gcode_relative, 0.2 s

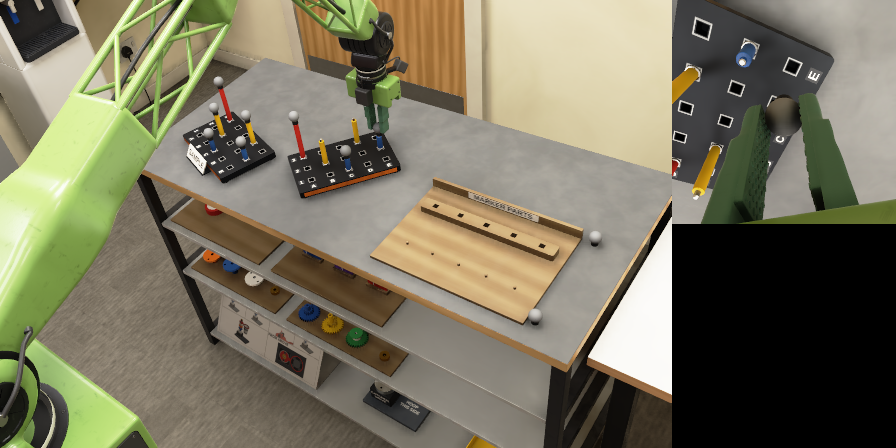R 1024 131 102, -1 0 -100, 0 -100 0, 22. Base. Camera 32 -697 1034, 51 53 -68, 61 -78 -15

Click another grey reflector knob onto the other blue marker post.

G91 G1 X20.2 Y18.4 Z-5.9 A0.0 B0.0 C0.0 S0.0
